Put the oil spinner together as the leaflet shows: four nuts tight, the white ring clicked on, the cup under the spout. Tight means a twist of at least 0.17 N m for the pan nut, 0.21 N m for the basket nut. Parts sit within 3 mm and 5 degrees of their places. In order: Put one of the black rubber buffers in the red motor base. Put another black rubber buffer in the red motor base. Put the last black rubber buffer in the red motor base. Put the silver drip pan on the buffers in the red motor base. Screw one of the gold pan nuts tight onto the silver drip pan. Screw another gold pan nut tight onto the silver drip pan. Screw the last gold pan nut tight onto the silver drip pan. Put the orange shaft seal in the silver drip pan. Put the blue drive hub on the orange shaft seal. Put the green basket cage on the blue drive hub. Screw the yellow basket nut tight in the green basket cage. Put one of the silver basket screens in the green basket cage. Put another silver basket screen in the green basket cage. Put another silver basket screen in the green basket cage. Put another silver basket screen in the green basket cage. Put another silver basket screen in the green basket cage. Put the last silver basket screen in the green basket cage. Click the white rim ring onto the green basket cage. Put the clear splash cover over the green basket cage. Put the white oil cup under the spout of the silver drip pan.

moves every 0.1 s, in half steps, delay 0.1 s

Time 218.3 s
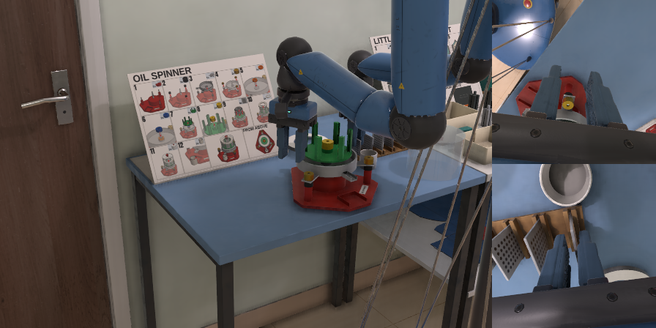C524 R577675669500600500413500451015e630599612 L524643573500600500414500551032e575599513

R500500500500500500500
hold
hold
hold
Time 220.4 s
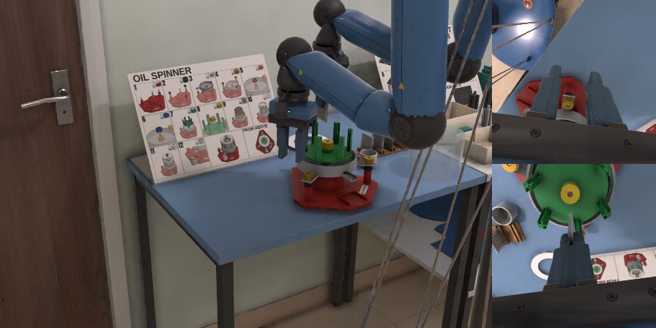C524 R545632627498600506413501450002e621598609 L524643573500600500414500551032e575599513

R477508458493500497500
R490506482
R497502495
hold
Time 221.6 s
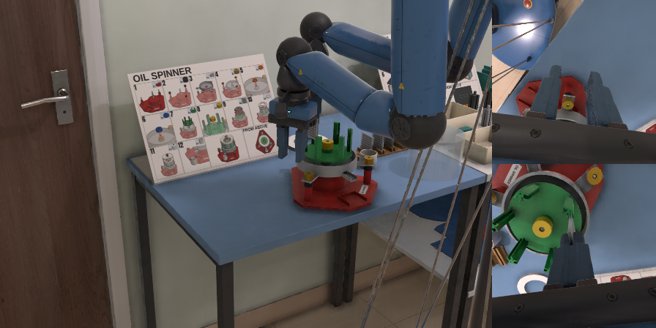C524 R540641617500600500413500450002e618598608 L524643573500600500414500551032e575599513

R500542500
R500536500
R502526500
R502514500
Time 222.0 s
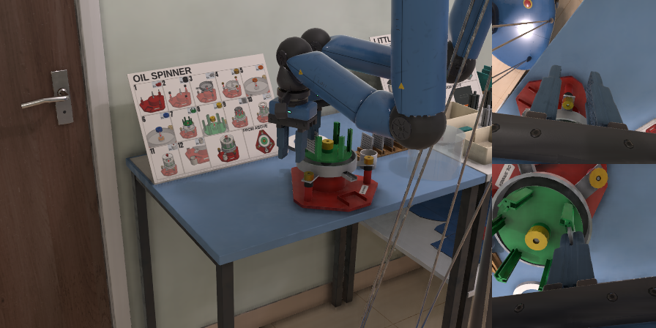C524 R540649617500600500413500450002e619598608 L524643573500600500414500551032e575599513

hold
hold
R500502500500500500514
R500502500500500500509
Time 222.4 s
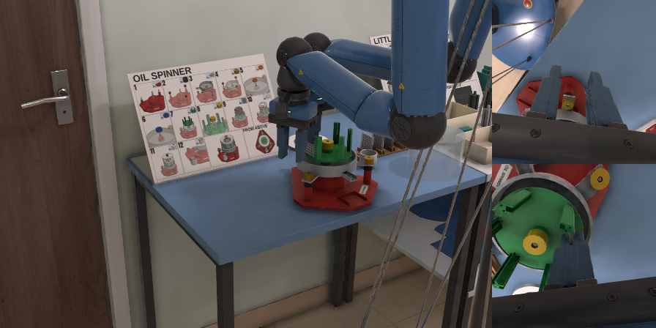C524 R540651617500600500413500450002e619598608 L524643573500600500414500551032e575599513

hold
hold
hold
hold
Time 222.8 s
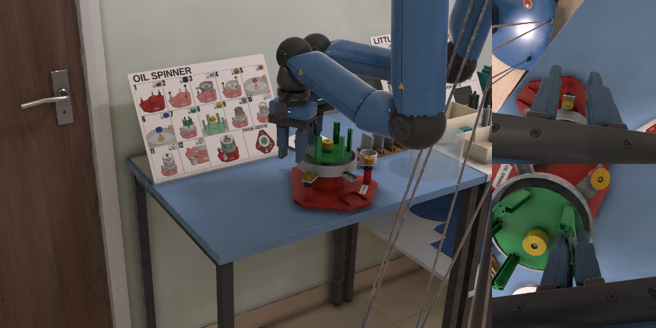C524 R540651617500600500413500450011e619598608 L524643573500600500414500551032e575599513

R500490500
R500476500
R500464502
R503456505
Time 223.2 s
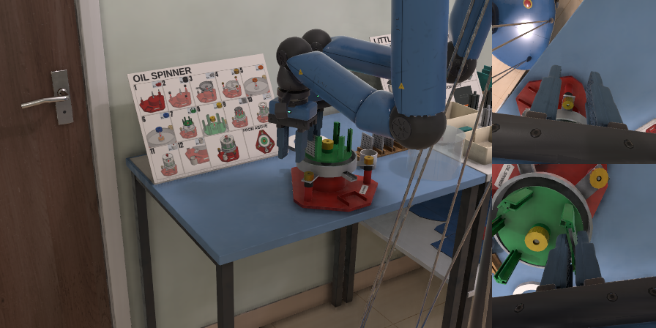C524 R540648617500600500413500450011e619598608 L524643573500600500414500551032e575599513

R512458520
R529470545
R547484572500502500504
R561496592
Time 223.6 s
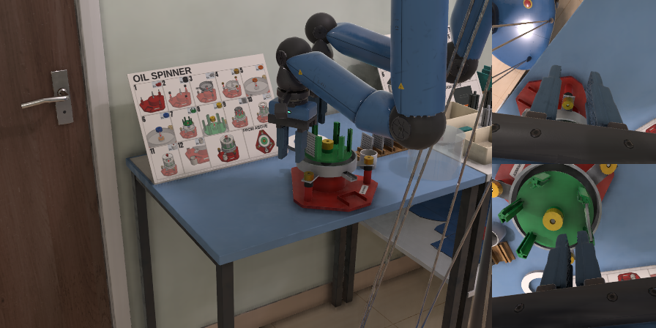C524 R546640626499600500413499451011e622599609 L524643573500600500414500551032e575599513

R570510598
R574526597
R576540593
R574552587
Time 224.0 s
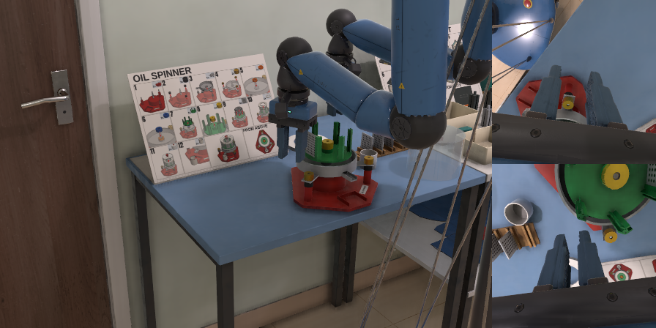C524 R560643645499600499413499451015e629599609 L524643574500600500414500551032e575599513

R574558583
R575564581502500498500
R572564575
R565560569
